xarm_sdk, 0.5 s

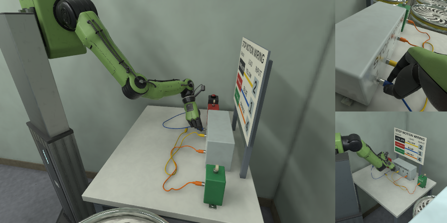R 372 -553 917, 25 -29 -92, -88 -47 -9, 1, tips 16 35 124, 16 58 125, 7 45 62, -10 43 56. Base. Camera -337 -923 1406, 69 57 -45, 63 -78 -2
arm.set_servo_cartesian([371.9, -552.7, 916.8, -174.2, -22.2, -64.0])
arm.set_gripper_position(10)
arm.move_thumb(16.4, 35.4, 124.3)
arm.move_index(16.5, 58.1, 125.1)
arm.move_middle(6.7, 45.1, 62.3)
arm.move_ring(-9.8, 42.8, 55.7)
base.move(0.0, 0.0, 0.0)

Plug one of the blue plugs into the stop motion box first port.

arm.set_servo_cartesian([372.0, -553.1, 916.6, -174.3, -22.2, -64.0])
arm.set_gripper_position(0)
arm.move_thumb(19.0, 46.0, 121.1)
arm.move_index(17.8, 48.5, 121.7)
arm.move_middle(6.6, 45.2, 63.2)
